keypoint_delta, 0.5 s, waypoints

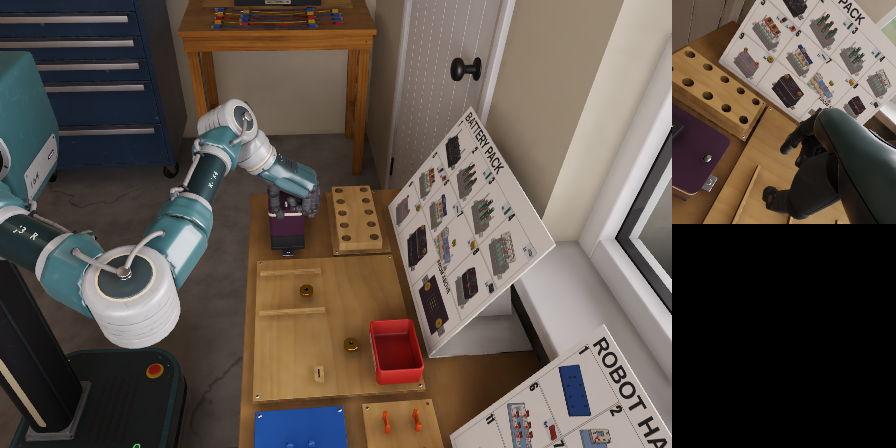R -60 613 741, -1 100 1, 100 0 10, 27, tips 15 18 124, 15 75 125, 7 44 75, -10 40 66, -21 39 59. Camera 758, 2 65 76, 100 -2 0

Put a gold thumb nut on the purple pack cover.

R518559434512500500489499498t500511499i500490499m500500500r500501498l500501499
